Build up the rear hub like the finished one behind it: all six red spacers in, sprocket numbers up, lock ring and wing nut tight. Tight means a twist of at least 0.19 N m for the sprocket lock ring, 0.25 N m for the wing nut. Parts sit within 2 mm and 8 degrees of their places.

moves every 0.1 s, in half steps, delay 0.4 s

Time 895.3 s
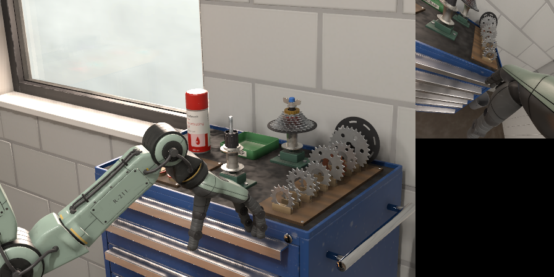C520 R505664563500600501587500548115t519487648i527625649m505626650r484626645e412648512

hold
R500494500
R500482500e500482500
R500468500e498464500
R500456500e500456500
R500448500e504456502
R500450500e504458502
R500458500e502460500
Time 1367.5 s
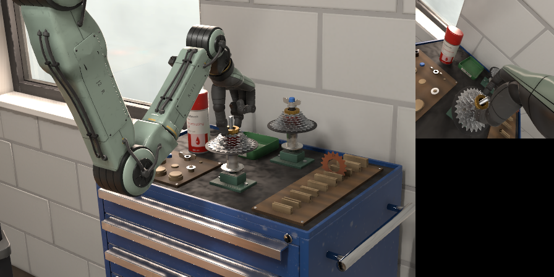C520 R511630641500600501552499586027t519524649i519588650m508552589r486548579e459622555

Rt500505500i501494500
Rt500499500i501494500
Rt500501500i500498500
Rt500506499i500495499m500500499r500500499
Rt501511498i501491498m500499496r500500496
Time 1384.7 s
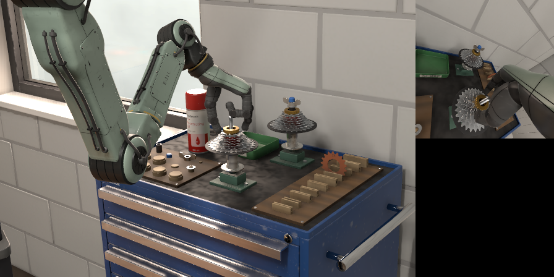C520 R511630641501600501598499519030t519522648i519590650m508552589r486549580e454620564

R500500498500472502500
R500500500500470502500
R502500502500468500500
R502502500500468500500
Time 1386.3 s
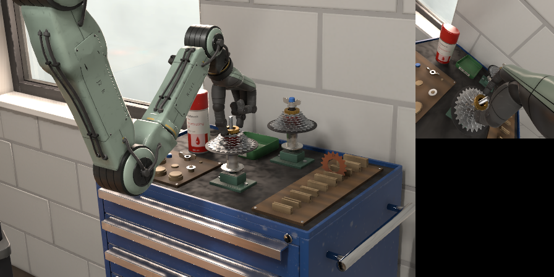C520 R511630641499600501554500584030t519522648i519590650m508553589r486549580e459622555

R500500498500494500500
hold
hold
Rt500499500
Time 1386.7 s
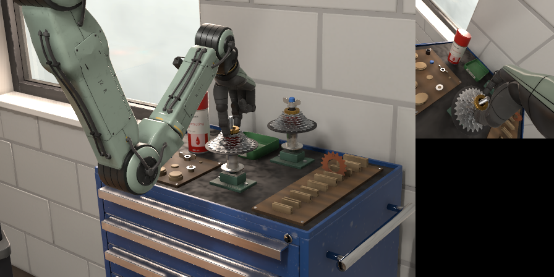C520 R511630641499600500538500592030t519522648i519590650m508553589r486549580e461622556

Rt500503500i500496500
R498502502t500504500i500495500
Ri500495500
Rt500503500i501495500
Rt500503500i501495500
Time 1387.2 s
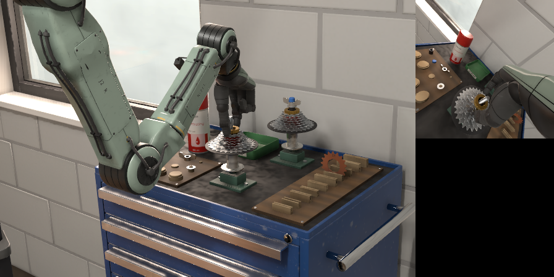C520 R511630641499600500536500593030t519522648i519589650m508553589r486549580e461621556

Rt500503500i501495500
Rt500499500i500498500
Rt501511498i502488497m500500498r500500498
Rt502525494i504475492m500499496r500500496
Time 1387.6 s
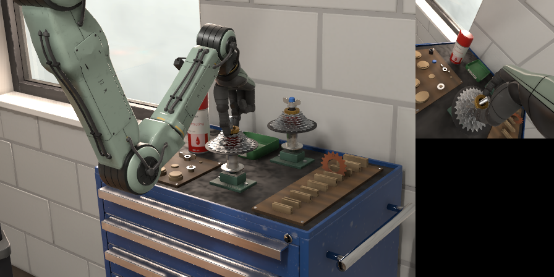C520 R511630641499600500536500593023t520526648i520583650m508553590r486549580e461621556

Rt503533490i505468488
Rt503530491m500500496r500500497
R500500498t503530490i506468488m500500496r500500497
Rt503525491i505475490m500500496r500500497
Rm500500496r500501497
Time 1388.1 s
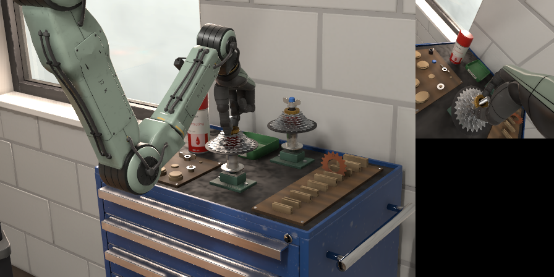C520 R511630641499600500536500593016t520530648i521579650m508552587r486549577e461621556

Ri502474489m500500496r500501497
Rm500500496r500501497
Rt502524492i503475490
R500510498t503515495i503483494m500500502r500500501
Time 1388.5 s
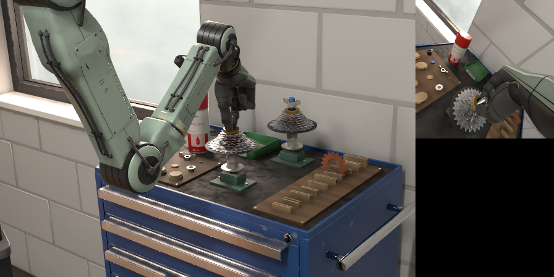C520 R512628641500600501537499593007t522537647i524573649m508552582r486549573e462621556

R500508498498500502500t501499500i500501500m500498505r500499506
Rt500488501i498514501m500500508r500498508
Rt500486502i498516502r500499507
Rt500483502i498518502m499500504
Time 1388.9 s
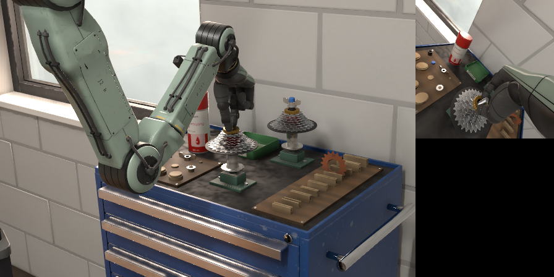C520 R511628641500600501536499593007t519537647i521574649m508552577r486550570e462621556

Rt500487501i499507500m499500503
R500500500500502500500t500497501i500500499m500500503
R500500498502504500500t500502500i500498500m500501502
R500500498502508500500t500504500m500501502
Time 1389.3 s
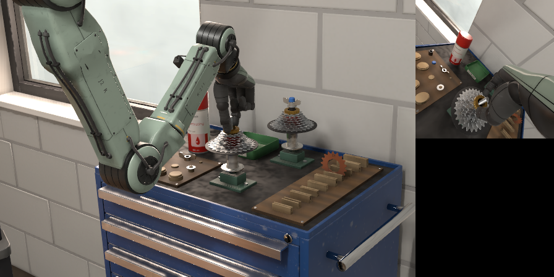C520 R511629641499600501536500593027t519524649i519589650m508551586r486548579e461621556

R500500498502510498500i500499500
R500502500504512498500
R500504498504514498500t500501500i500499500
R500504498502512498500
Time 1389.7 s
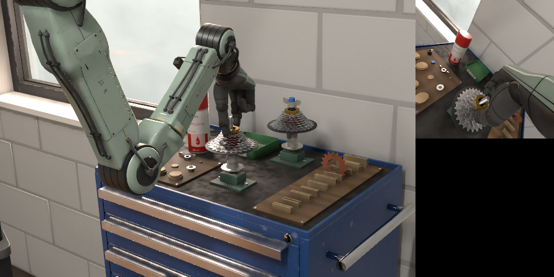C520 R511630641499600501538499592030t519521649i519590650m508552589r486549579e461622555

R500502500502510500500
R500502500502508500500
hold
R500500500500502500500
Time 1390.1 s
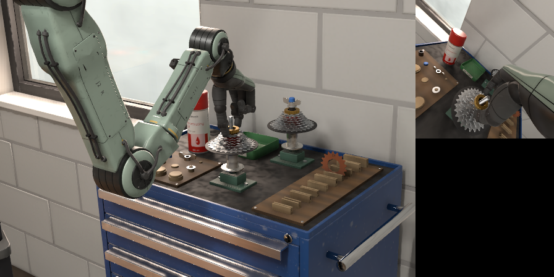C520 R511630640501600503547497588028t519523649i519589650m508552589r486549579e459623554

hold
hold
hold
R498502502t500504500i500496500
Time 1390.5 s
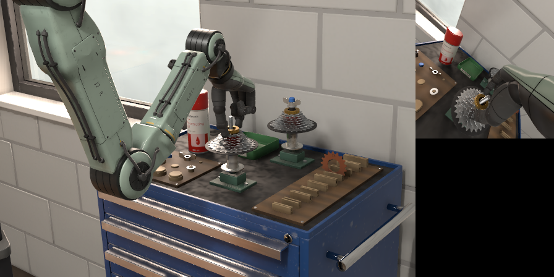C520 R511630640501600504551496586028t519523649i519589650m508552589r486549579e457623553

Rt500507500i500493500
Rt501500500i501490500
R500500502t501501500i501496500
Rt501507499i501495499m500500499r500500499
Rt500509499i500497499m500500497r500500498
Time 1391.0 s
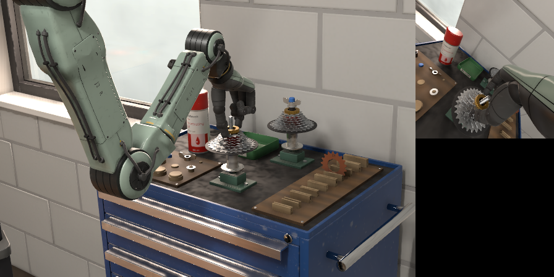C520 R511631641501600504552496586026t519525649i519587650m508552590r486549579e457623553

Rt501510498i501494498m500500496r500500497
Rt501510498i501493498m500500496r500500497
Rt501510498i501491498m500500496r500500497
Rt501510498i501490498m500500497r500501497
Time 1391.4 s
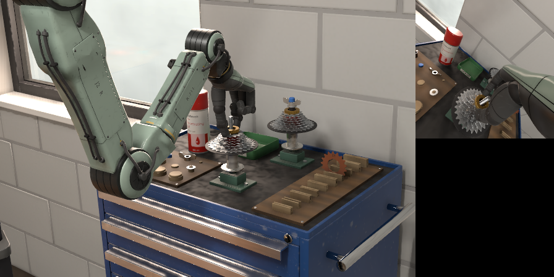C520 R511630641501600504552496586021t519527649i520582650m508552589r486549579e457623553

Rt501511498i501489498m500500497r500501497
Rt501512498r500501497
Rt501513497i502488497m500501498
Rt501515497i502486497m500501498r500501498
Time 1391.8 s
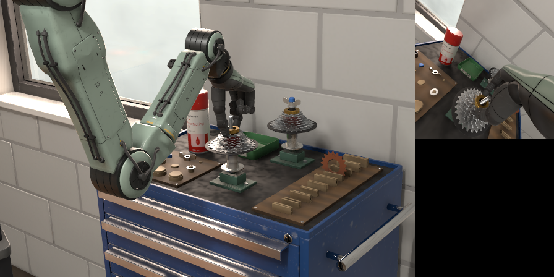C520 R511630641501600504552496586019t519529648i520582649m508552584r486549575e457623553

Rt501516497m500501498
Rt501517496i502485496
Rt502518496i503483496m500500499r500500499
Rt502519495i503482495
Rt502520495i503481495m500500499
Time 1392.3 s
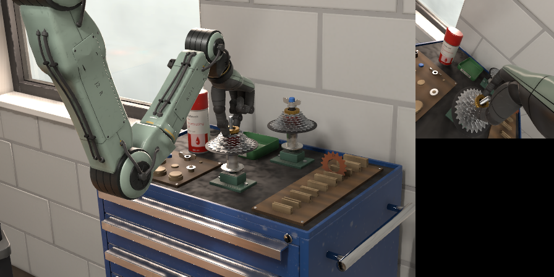C520 R511630641501600504552496586019t519529649i520581650m508554579r486551570e457623553

R500502500502504500500t502521495i503480494m500500499r500500499
R500502500502508500500t502522495i503479494m500500499r500501499
R500502502500510500500t502523494i503478493m500500498r500501499
R500502502500508500500
R500502500500508500500t505524494r500500499
R502502500500510500500
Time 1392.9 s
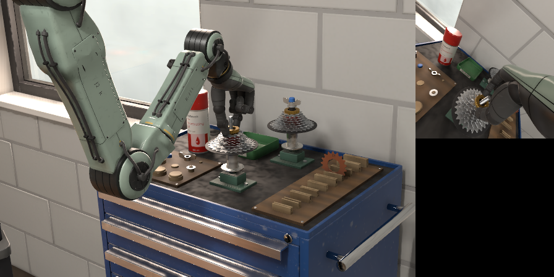C520 R511630641501600505553495584019t519529648i520581650m508554578r486551569e457623553

R502502500500510500500
R502502500500510500500
hold
hold
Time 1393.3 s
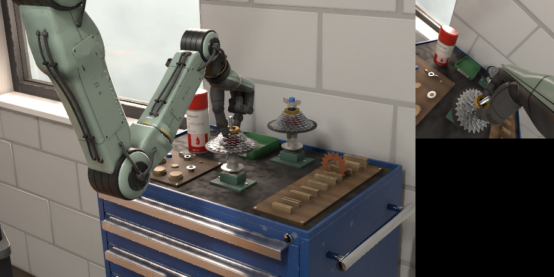C520 R511630641501600505559496581018t517530648i520581650m508554576r486551568e456623553

R502502500500504500500
R502502500500506500500t508524494i503479494
R502502500500506500500
R502502498500506500500
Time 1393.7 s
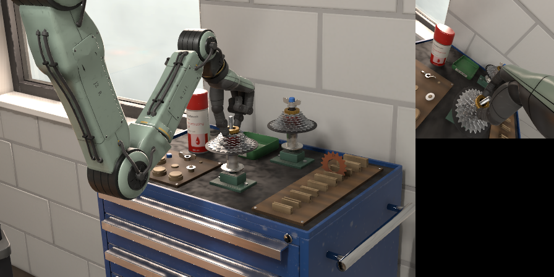C520 R511630641501600504562496578018t516529648i520580650m508554576r486551568e456623553

Rt510524494
hold
hold
Rt505512498i501489498
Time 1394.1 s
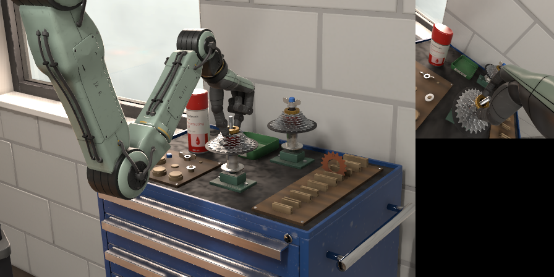C520 R511630641501600504565496576018t515530648i521580650m508554576r486551568e456623553

Rt499500500i500499500
Rt500499500i500501500
hold
Rt501500500
Rt500499500i500501500
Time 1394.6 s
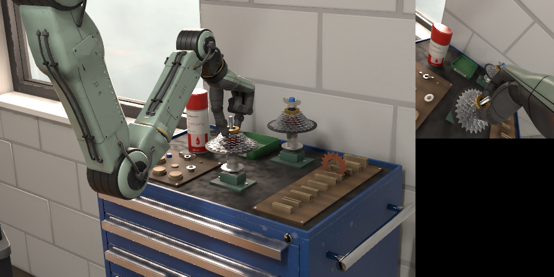C520 R511630641501600504565496576019t516529648i521581650m508554576r486551568e456623553

Rt500495500i499504500m500500501r500500501
Rt502494500i499506500m500499506r500498505
Rt504494500i499507500m500498509r500499506
Rt503498500i499503500m500499509r500499507
Rt502501500i500499500m500500506r500499506
Ri500499500m500501504r500499505
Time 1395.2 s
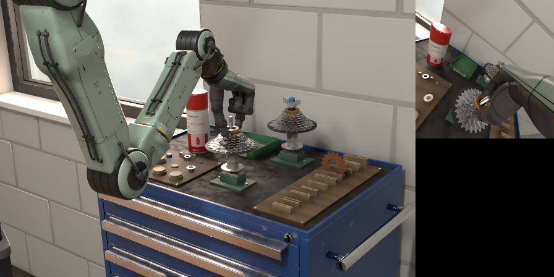C520 R511630641501600504566496575023t515526648i520584650m508554576r486551568e456623553

Rr500499503
R500496502t500501500
R502488502
R502476500500498500500
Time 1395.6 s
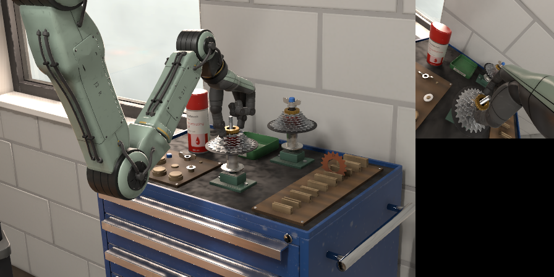C520 R511631641501600504566496575030t519522648i519589650m508552587r486549576e456623553

R498462500498494500500
R496446502496492502500
R484442514494486503500
R461454531496480502500
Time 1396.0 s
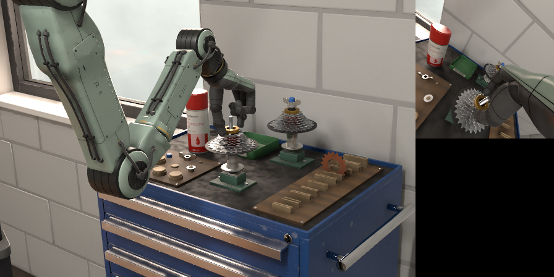C520 R511629641501600504566496575029t519523648i519589650m508552589r486548579e456623554

R445472543498476500500
R435486548498476500500
R431496550498476500500
R431506550500476500500
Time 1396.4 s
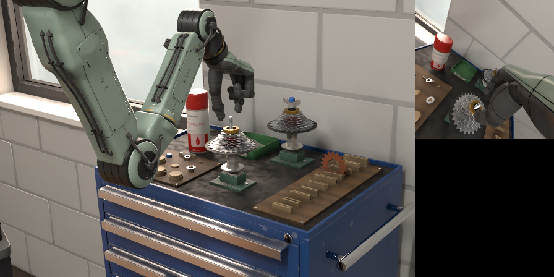C520 R509619642500600502560498580029t519523648i519589650m508552589r486548579e461620561

R436512552502478502500
R438520554502480502500
R444528555500482502500
R450534558500484500500
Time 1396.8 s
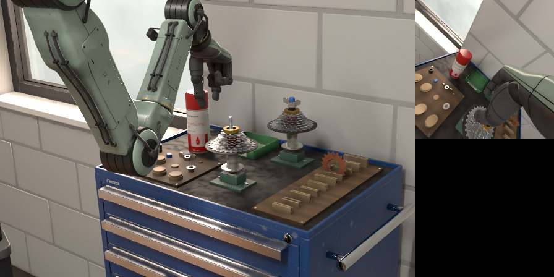C520 R494615654500600500542500591029t519523648i519589650m508552589r486548579e458617569

R455536560502484500500
R455536560502486502500
R454538558502486502500
R452538556504484500500
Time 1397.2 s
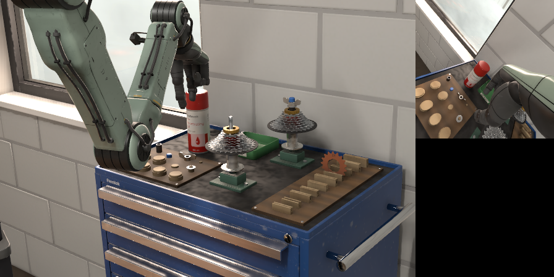C520 R482619665499600500530500595029t519523648i519589650m508552589r486548579e455616572

R452536558504484500500
R451536560502486502500
R454542558502486502500
R464550553502486500500
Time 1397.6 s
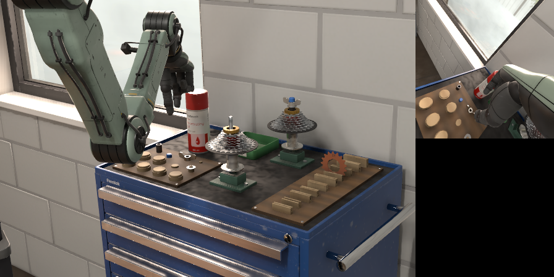C520 R472628678499600499518501598029t519523648i519589650m508552589r486548579e452614577

R481562541502490500500
R497572527504492500500
R506574513
R507566505502498502500
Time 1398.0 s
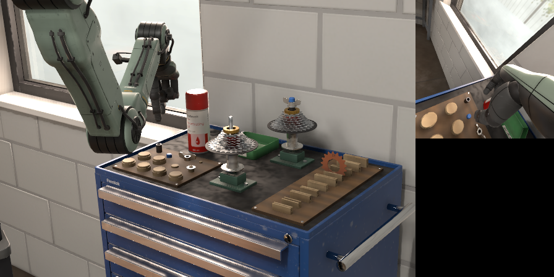C520 R461636692499600500506500600029t519523648i519589650m508552589r486548579e450611583

R506552501
R504538500
R502524500
R502510500
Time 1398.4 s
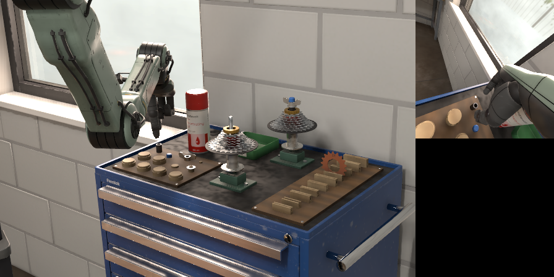C520 R459651698500600500499500600029t519523648i519589650m508552589r486548579e449610585

hold
hold
hold
R500502500t500503500i500496500
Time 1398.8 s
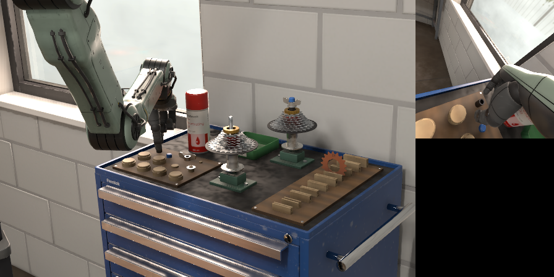C520 R459660699499600500499500600029t519523648i519589650m508552589r486548579e450610584

R498504500t500506500i500493500
R498504498t500509500i501490500
R498504498t500511500i501489500
Rt500510500i501489500
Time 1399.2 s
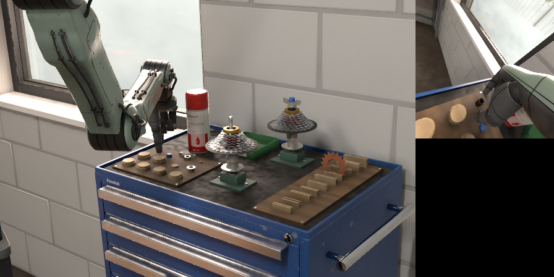C520 R459660699499600501499499600029t519523648i519589650m508552589r486548579e450610584

Rt500510500i501495500
Rt500508500i501495500
Rt500498500
Rt500501499i500495499
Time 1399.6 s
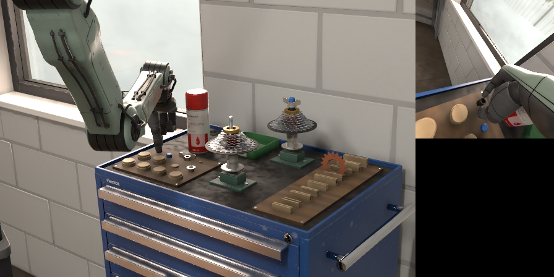C520 R459661699499600501499499600012t519534649i521577650m508553589r486548579e449611584

Rt501506497i501492497m500500497r500500497
Rt501510497i501492497m500500496r500500496
Rm500500496
Rt501510498i501492498m500500496r500500497
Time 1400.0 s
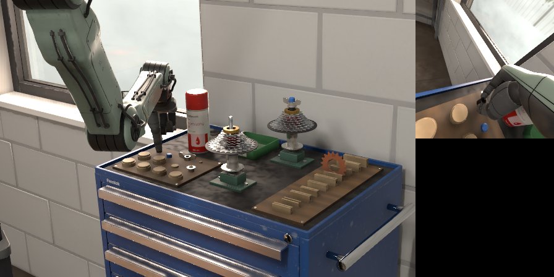C520 R459661699499600501499499600005t519538649i521571650m508553589r486548579e449611584

Rm500500496r500500497
Rm500500496r500501497
Rm500500496r500501497
hold
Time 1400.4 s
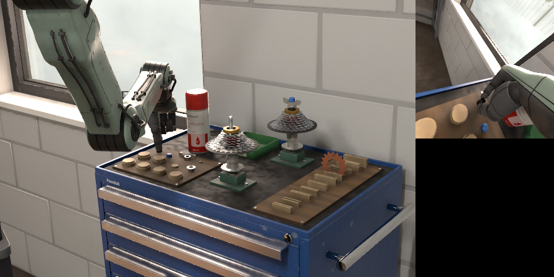C520 R459661699499600501499499600003t519539648i521570650m508553585r486548576e449611584

Rm500500497r500501497
hold
Rm500501497r500501497
R500496500
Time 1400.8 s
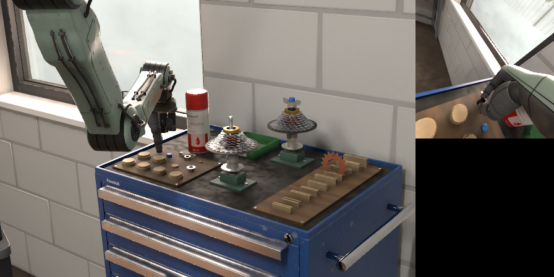C520 R459661699499600501499499600003t519540648i521571650m508553580r486549571e449611584

R500484500
R498470498
R499452494500502500500
R501436488
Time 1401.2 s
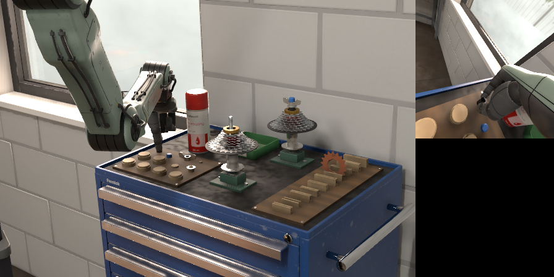C520 R459661699499600500499500600003t519540648i521571650m508554576r486551568e449611584

R504426479500504500500
R509422471500508500500
R510422467498508500500
R514424464498510500500
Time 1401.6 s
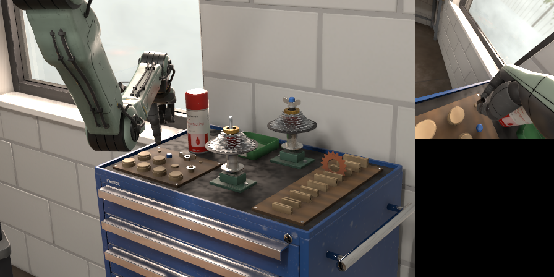C520 R459653698499600501500499600003t519540648i521571650m508554576r486551568e449611584

R527438457498512500500
R542456449498514500500
R552466444498514500500
R556468441498514500500
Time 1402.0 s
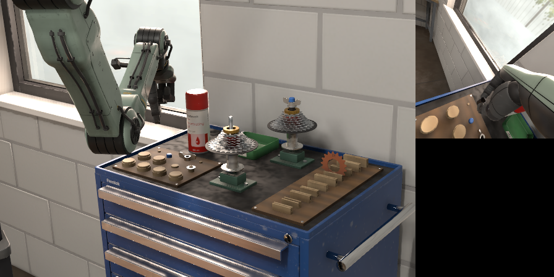C520 R460635691499600502505498600003t519540648i521571650m508554576r486551568e449612582

R555470439498516500500
R555470437498516500500
R553470439496516498500
R556468441496516498500
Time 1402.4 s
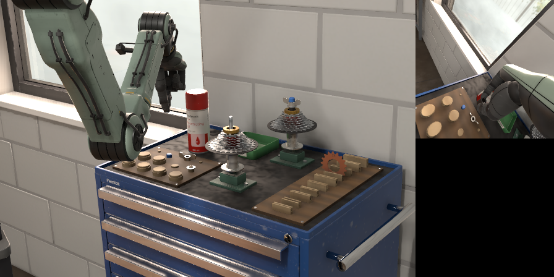C520 R471625678499600502517498598003t519540648i521571650m508554576r486551568e452614577

R558468441498516500500
R560474443498516500500
R564484444498516500500
R568492446498516500500
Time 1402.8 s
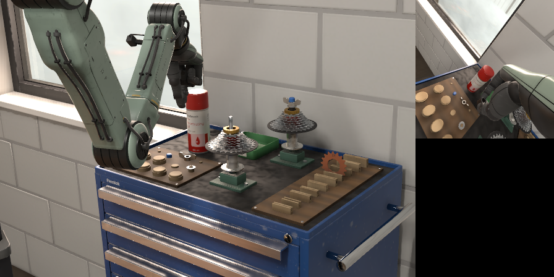C520 R483618664500600502530499596003t519540648i521571650m508554576r486551567e456616572

R570498447498516500500
R571502451498516498500
R562506459498516498500
R546510466498512500500
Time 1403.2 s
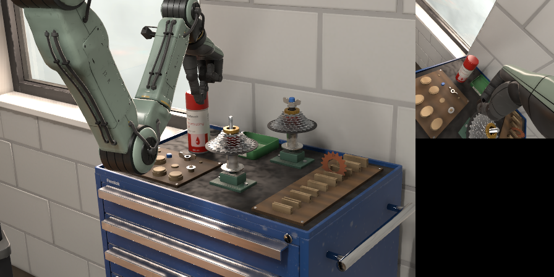C520 R495614653499600502540499592003t519540648i521571650m508554576r486551568e459617569

R528518479500508500500t502508498i501490497r500501500
R511522491
R502514498
R500504500
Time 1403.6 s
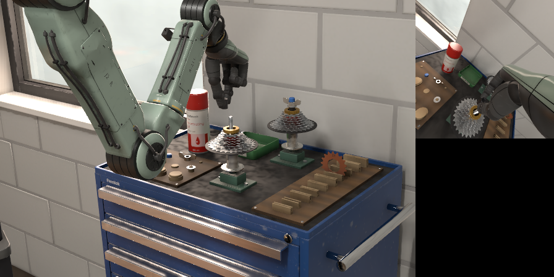C520 R509614643499600501550499586003t519540648i521571650m508554576r486551568e464618564

hold
hold
hold
R500504498
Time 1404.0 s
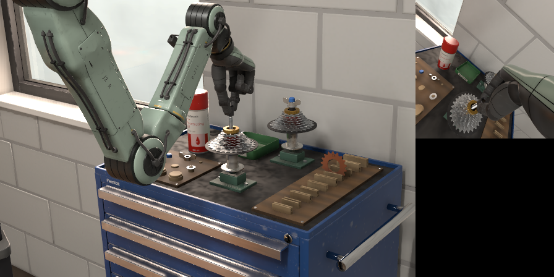C520 R511618641499600501552499585003t520540648i521571650m508554576r486552567e463619561

R500506498
R500506500
R500506500
R500508498
R500508498
R500508500
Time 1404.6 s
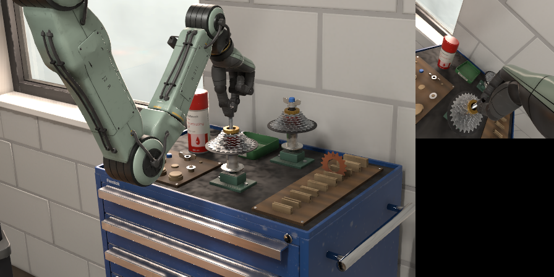C520 R511619641499600501552499585003t520540648i521571650m508554576r486552567e463620560

R500510500
R500510500
R500510500
R500510500
